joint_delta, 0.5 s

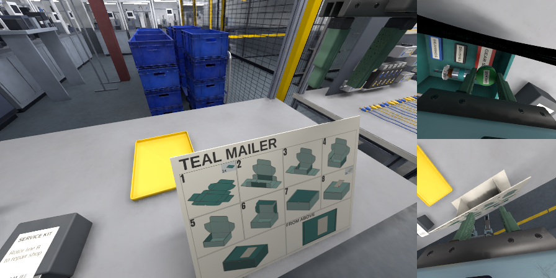R joints 158 38 -84 92 -59 115 -117, 451 -203 358, 0 0 -100, 1 -100 0, 55. L joints 118 111 -76 106 95 -99 25, 288 625 113, 0 -1 -100, 49 -87 0, 43. Torso joints 323. Base. Head 0 41. Camera 224 0 432, 75 0 -66, 0 -100 0

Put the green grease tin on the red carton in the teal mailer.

R496502499504499497500500 L494511367506463633489491 T503
